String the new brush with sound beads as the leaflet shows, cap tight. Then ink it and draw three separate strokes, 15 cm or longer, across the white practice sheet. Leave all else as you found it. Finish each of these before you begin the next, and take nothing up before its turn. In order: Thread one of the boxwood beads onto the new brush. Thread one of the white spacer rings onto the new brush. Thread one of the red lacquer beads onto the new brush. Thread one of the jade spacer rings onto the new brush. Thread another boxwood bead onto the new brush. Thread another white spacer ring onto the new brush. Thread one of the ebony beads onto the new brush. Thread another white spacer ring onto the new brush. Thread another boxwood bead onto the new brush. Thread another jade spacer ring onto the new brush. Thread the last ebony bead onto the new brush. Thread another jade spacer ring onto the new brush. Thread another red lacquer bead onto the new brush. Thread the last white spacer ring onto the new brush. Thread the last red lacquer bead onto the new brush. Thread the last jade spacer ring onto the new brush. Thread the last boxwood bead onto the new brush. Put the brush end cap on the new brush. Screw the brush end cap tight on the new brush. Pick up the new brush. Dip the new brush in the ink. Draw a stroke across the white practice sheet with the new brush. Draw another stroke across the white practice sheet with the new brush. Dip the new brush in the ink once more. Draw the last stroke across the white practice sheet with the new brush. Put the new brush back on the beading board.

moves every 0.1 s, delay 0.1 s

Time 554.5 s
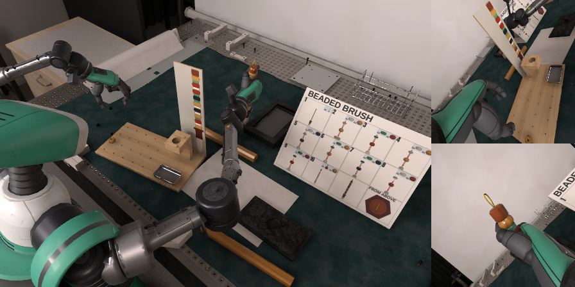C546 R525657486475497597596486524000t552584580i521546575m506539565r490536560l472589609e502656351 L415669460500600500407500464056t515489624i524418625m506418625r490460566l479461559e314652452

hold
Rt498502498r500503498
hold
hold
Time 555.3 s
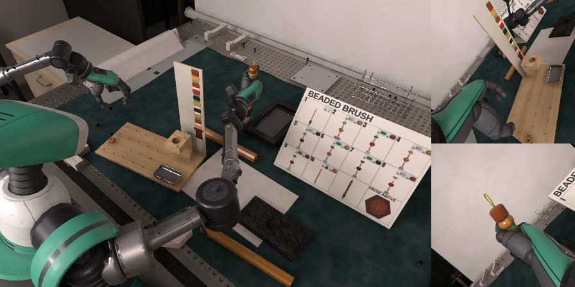C546 R525657486475497597596486524000t552584580i521546575m506539565r490536560l472589609e502656351 L415669460500600500407500464056t515489624i524418625m506418625r490460566l479461559e314652452

Rt497502498
Rt498502498r500502498
hold
hold
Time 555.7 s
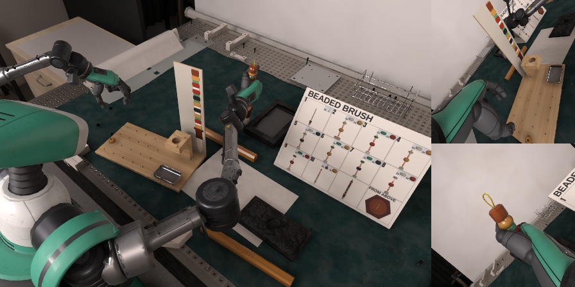C546 R525657486475497597596486524000t552584580i521546575m506539565r490536560l472589609e502656351 L415669460500600500407500464056t515489624i524418625m506418625r490460566l479461559e314652452

Rr500503497
hold
hold
hold
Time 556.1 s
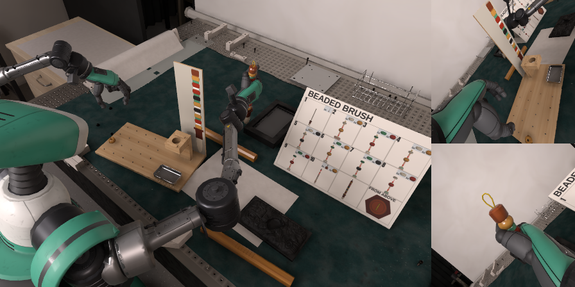C546 R525657486475497597596486524000t552584580i521546576m506539565r490537560l472589609e502656351 L415669460500600500407500464056t515489624i524418625m506418625r490460566l479461559e314652452

hold
hold
hold
hold
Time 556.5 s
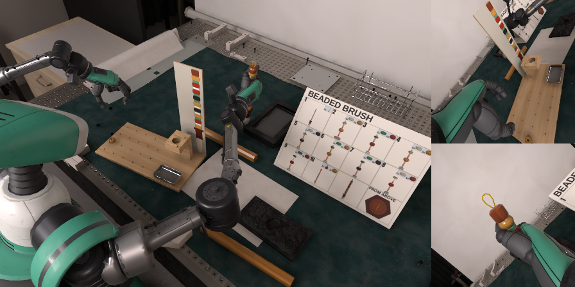C546 R525657486475497597596486524000t552584580i521546575m506539565r490536560l472589609e502656351 L415669460500600500407500464056t515489624i524418625m506418625r490460566l479461559e314652452

hold
hold
hold
hold
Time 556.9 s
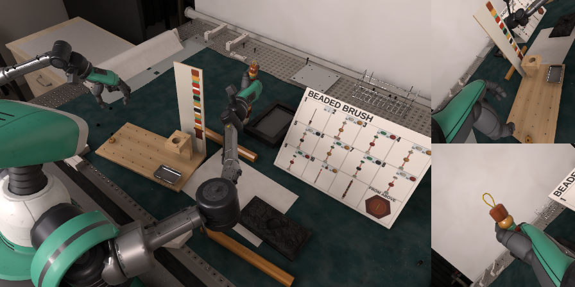C546 R525657486475497597596486524000t552584580i521546576m506540565r490537560l472589609e502656351 L415669460500600500407500464056t515489624i524418625m506418625r490460566l479461559e314652452

hold
hold
hold
hold
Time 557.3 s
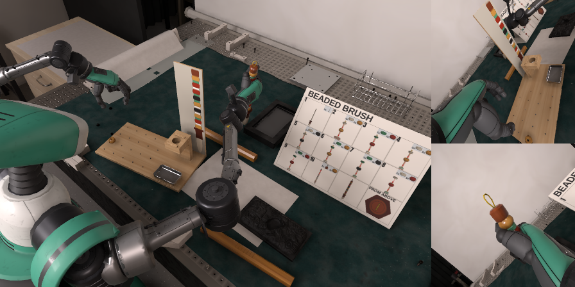C546 R525657486475497597596486524000t552584580i521546575m506540565r490536560l472589609e502656351 L415669460500600500407500464056t515489624i524418625m506418625r490460566l479461559e314652452

hold
Rt498502498
hold
Rr500502497
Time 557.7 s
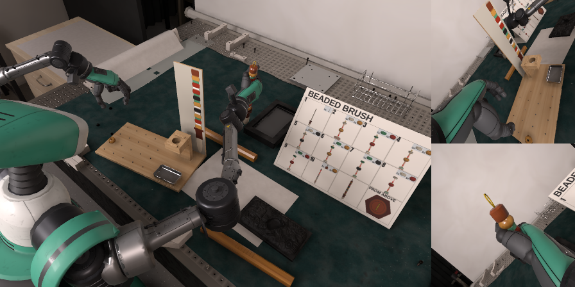C546 R525657486475497597596486524000t552584580i521546575m506539565r490537560l472589609e502656351 L415669460500600500407500464056t515489624i524418625m506418625r490460566l479461559e314652452

hold
hold
hold
hold
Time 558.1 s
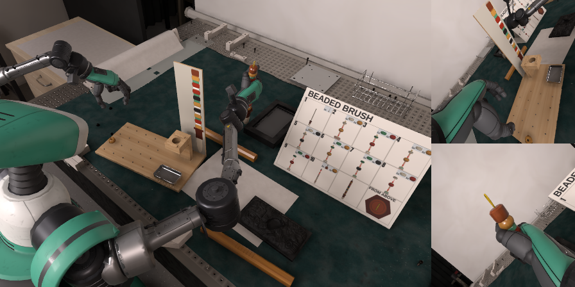C546 R525657486475497597596486524000t552584580i521546575m506539565r490536560l472589609e502656351 L415669460500600500407500464056t515489624i524418625m506418625r490460566l479461559e314652452

Rr500503497
R500498499
R499494500
R499489500
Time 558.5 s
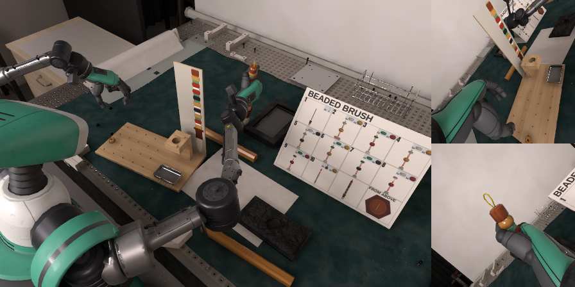C546 R525656486475497597596486524000t552584579i521546575m506539566r490536560l472589609e502655351 L416669460500600500407500464056t515489624i524418625m506418625r490460566l479461559e314652452

R498483500
R498478501e497481501
R499475505498500500500e492472506
R502477509495501499500e487467511
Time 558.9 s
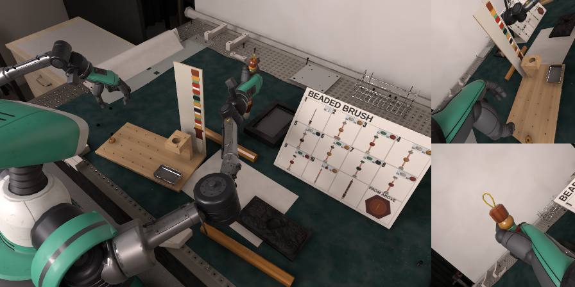C546 R525647487475498597596487524000t552584580i521546575m506539565r490536560l472589609e501649352 L416669460500600500407500464056t515489624i524418625m506418625r490460566l479461559e314652452

R508480508494502499500e486470511
R514488504493503499500e488477509
R519492501494503499500e490483507
R520496500493502499500
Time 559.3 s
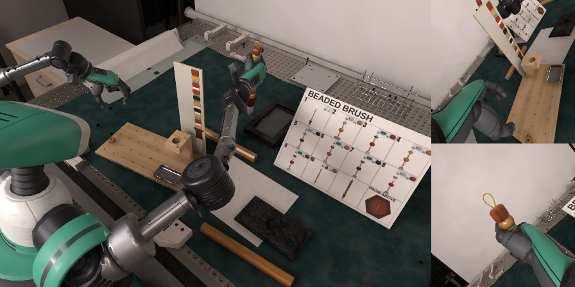C546 R530644489478506597597487523000t552584580i521546576m505539566r490536560l472589609e496639356 L415669460500600500407500464056t515489624i524418625m506418625r490460566l479461559e314653452

R519498500493502499500
R518498501493502499500
R518500502493502499500
R518502503494503499500
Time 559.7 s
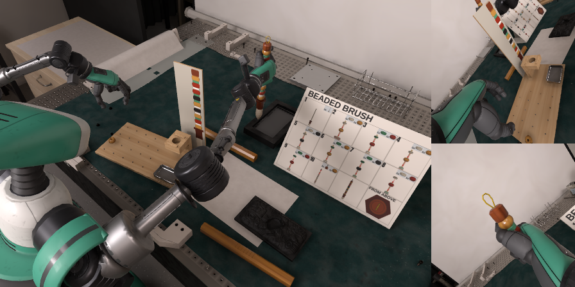C546 R537644490480515597597489522000t552584580i521546576m506539565r490536560l472589609e492637360 L415669460500600500407500464056t515489624i524418625m506418625r490460566l479461559e314653452

R515508503495502499500
R510513504495502499500
R506514503
R502510501
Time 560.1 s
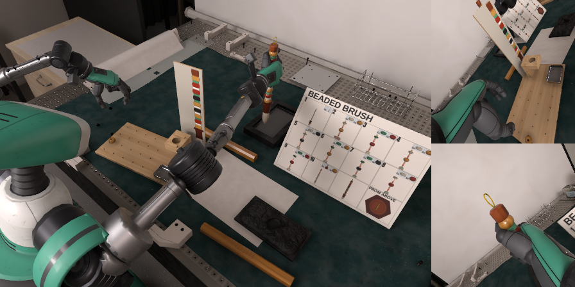C546 R542649491482521596597489520000t552584579i521546576m506539565r490536560l472589609e489639365 L416669460500600500407500464056t515489624i524418625m506418625r490460566l479461559e314653452

R501506499
hold
Rt498502498
hold
